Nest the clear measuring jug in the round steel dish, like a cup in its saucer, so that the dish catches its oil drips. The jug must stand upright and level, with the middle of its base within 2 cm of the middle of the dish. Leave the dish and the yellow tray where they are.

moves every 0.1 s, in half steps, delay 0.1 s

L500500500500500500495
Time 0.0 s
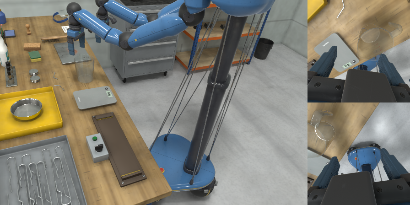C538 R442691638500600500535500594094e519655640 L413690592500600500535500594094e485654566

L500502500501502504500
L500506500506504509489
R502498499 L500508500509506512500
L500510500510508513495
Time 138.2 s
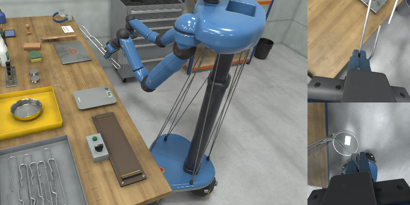C538 R478750734498600496569504573007e541705685 L447715625455584528552499585004e519722571

R455436494499492503500 L426490437498466494500
R454438488501492502500 L430492431498466494500
R454440482500492500500 L433492428499466492500
R454442477500490500500 L436492424499466492500
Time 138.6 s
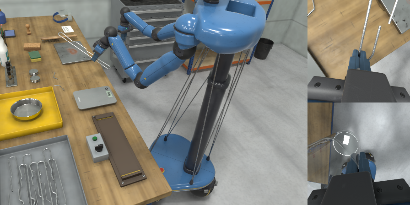C538 R468737732498600496564505577007e533695687 L430714611454588514527498596004e509716570

R455444473500490500500 L438492419500464494500
R454446466498490501500 L443494417500464494500
R453448463498492501500 L448494413502466493500
R453454458501492502500 L453494409502466493500
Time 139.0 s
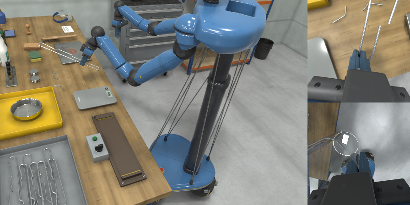C538 R457725726498600495558505581007e525685686 L416713593458591502500498600004e499710567

R456458453501490502500 L454496406502466493500
R459462450500490500500 L458498405503466492500
R459464445498490501500 L464500403503466492500
R461468440498490501500 L470500402504466494500
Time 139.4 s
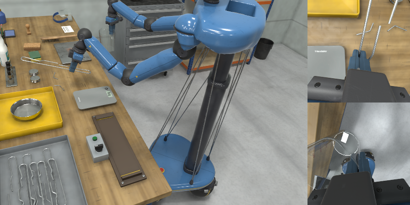C538 R447716715498600496552505585007e518677682 L406713572466594494473496596004e490705559

R463472439500492500500 L474500401504466494500
R467474438500492500500 L479500399504466494500
R470476435498490501500 L483500397504466494500
R473480431498490501500 L487502396504466494500
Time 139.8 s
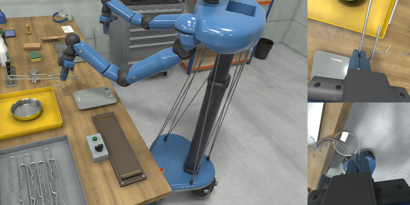C538 R439711702499600495546505589007e512671675 L400714550474596489448496585004e484700550

R474482429500492500500 L491502396505466496500
R476486428500492500500 L497504396505466496500
R478488427498492501500 L502504396507464495500
R478490429498492501500 L508506396507466495500
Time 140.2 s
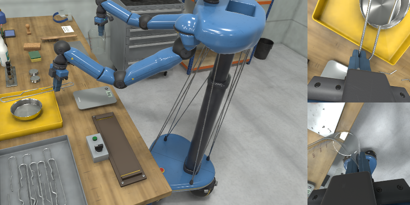C538 R433708686499600495540505592007e508668667 L398715526482598487427495568004e480696538

R479492426500490500500 L513504396505466496500
R483494425500490500500 L516506399505466496500
R486496426498492501500 L520506399506466498500
R488498425498492501500 L526508397506466498500
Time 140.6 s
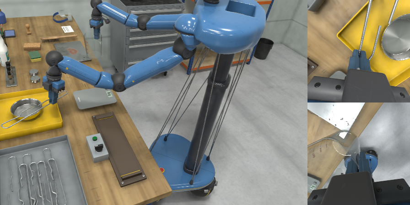C538 R428707669500600495533504594007e505665659 L401717503489599488411496546004e479692526

R489500425500490500500 L530508398507466497500
R492502426500490500500 L534506401508466499500
R494504425498490501500 L536506402506466500500
R496506424498490501500 L542508404506466498500
